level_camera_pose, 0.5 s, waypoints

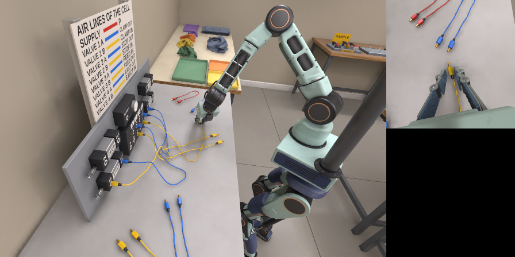R 96 667 907, -13 84 52, 97 0 24, 25. Base. Camera 692, 5 62 78, 100 -8 0
R524667477487584552597500524025 B500500500

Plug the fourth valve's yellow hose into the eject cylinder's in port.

R524667477488585552597500523007
